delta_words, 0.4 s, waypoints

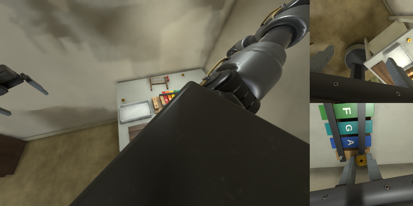R 469 596 552, 0 100 0, -39 0 92, 23. L -473 316 209, 0 100 0, 66 0 75, 110. Base. Head -49 57. Camera 689, 0 84 54, 100 0 0

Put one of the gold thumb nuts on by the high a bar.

R down 2 close 5 L right 0 B500500500 E501500
